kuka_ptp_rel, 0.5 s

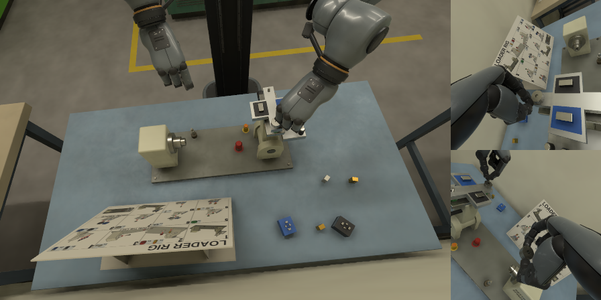R joints -35 137 34 116 -79 32 -142, 497 -170 320, 0 0 -100, 97 26 0, 9, tips 17 28 107, 25 63 109, 6 45 64, -14 43 56. L joints 71 59 -66 103 84 -52 5, 625 74 286, 1 1 -100, -60 80 0, 0, tips 17 -43 121, 24 -50 122, 6 -45 63, -14 -43 56. Torso joints 687. Base. Camera 881 -76 752, -40 -1 -92, 10 99 -5

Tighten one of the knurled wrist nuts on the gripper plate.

R: GRIP(0.0)
L: PTP_REL {A1 0.88, A2 -0.76, A3 2.00, A4 -1.35, A5 5.09, A6 -2.12, A7 -7.22}
L: SET_thumb({thumb_x -0.3, thumb_y 6.5, thumb_z 2.9})
L: SET_index({index_x 1.0, index_y -5.6, index_z 4.7})
L: SET_middle({middle_x 0.0, middle_y 1.0, middle_z 12.1})
L: SET_ring({ring_x -0.1, ring_y 2.0, ring_z 10.1})
